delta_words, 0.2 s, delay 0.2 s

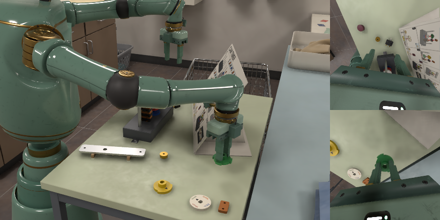R 175 587 896, 0 100 0, 73 0 68, 23. L 36 461 1415, 0 100 -1, 73 0 -68, 56. Base. Camera 662, 0 44 90, 100 0 0

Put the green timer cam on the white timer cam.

R left 18 up 64 near 2 ccw 13 close 11 L right 0 B500500500
